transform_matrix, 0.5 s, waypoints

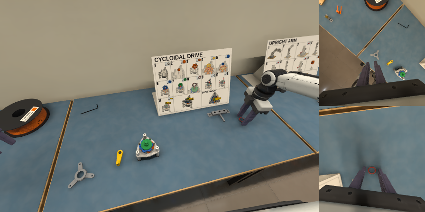R 494 -499 13, 0 0 -100, -98 18 0, 46. L 328 309 305, 0 1 -100, 82 -57 0, 17. Base. Head -9 48. Camera 148 -12 574, 66 -10 -74, -15 -99 0
right matrix: -0.179 -0.984 -0.003 0.494 -0.984 0.179 0.000 -0.499 0.000 0.003 -1.000 0.013; gripper: 0.046
left matrix: 0.570 0.822 0.001 0.328 0.822 -0.570 0.005 0.309 0.005 -0.002 -1.000 0.305; gripper: 0.017
base: 0.000 0.000 0.000
head: -0.149 0.839

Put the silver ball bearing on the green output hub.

right matrix: -0.179 -0.984 -0.001 0.494 -0.984 0.179 -0.001 -0.499 0.001 0.001 -1.000 0.014; gripper: 0.041
head: -0.151 0.838
